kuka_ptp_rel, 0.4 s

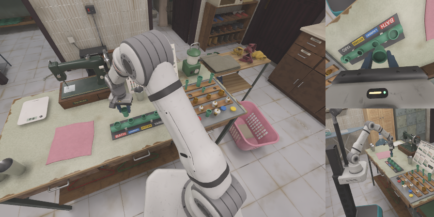R joints -41 41 96 1 44 43, 491 375 162, -1 0 -100, 4 100 0, 40. Torso joints 580. Camera -1 151 805, 62 1 -78, 1 -100 0

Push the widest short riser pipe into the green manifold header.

PTP_REL {A1 -5.41, A2 3.08, A3 -2.89, A4 -0.32, A5 -0.10, A6 5.68}
GRIP(29.6)
